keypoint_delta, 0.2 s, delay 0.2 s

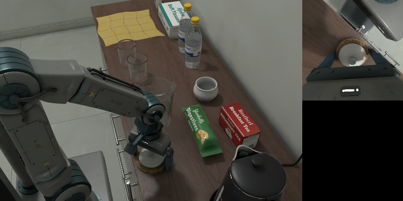R -30 789 555, 0 100 0, -87 0 49, 110. Camera 1621, -3 70 72, 100 4 0

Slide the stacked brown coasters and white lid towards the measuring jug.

R500500500496500502504500498
